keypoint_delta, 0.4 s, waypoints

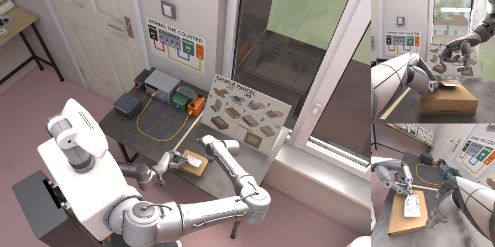R 26 1367 776, -22 98 2, -50 -13 85, 24, tips 15 23 123, 17 79 123, 7 47 80, -11 44 71. L -62 1397 755, 80 55 25, -11 55 -83, 0, tips 18 -44 133, 19 -54 135, 7 -48 67, -11 -46 60. Base. Camera 1463, -3 82 57, 100 4 0

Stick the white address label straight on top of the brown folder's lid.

R481513496492500507512498525t500500499i500501500m500500500r500500501 L501500500498502497499497504t501467483i508539475m500500500r500501501 B500500500
